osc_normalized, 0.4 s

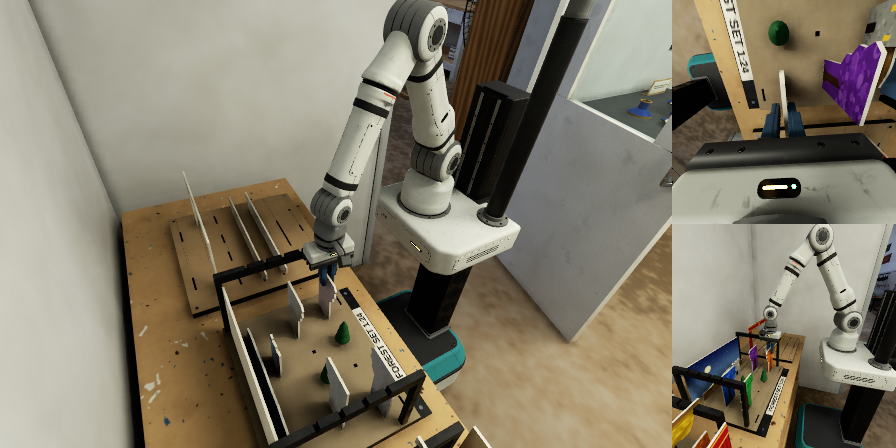R 459 117 134, 0 0 -100, 100 -4 0, 10. Base. Camera 776 646 816, -41 -66 -63, -87 49 6

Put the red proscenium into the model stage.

[-0.002, -0.003, 0.139, 0.000, 0.000, 0.000, 0.81, 0.000, 0.000, 0.000]
